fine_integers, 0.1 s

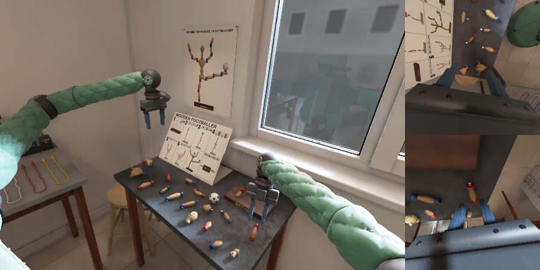R 764 -172 58, -46 -14 -88, 30 -96 0, 33. L 710 367 295, 1 -5 -100, -100 0 -1, 66. Camera 216 -413 630, 66 64 -39, 70 -72 2
76437,-17233,5822,29383,4437,-7483,3341,71035,36716,29463,21993,-21980,670,6648

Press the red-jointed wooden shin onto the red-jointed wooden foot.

76444,-17241,5862,29384,4439,-7467,3341,70688,39350,28989,22173,-22183,249,6648
